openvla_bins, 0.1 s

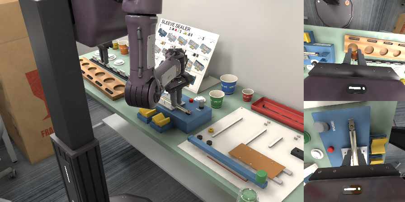R 104 5 1321, 6 85 52, -77 37 -52, 19. L -222 -191 1465, 6 85 52, -64 -37 68, 17. Base. Camera 779, -6 -85 -52

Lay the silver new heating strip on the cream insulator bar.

128 128 128 128 128 128 46 128 128 128 128 128 128 0 128 128 128
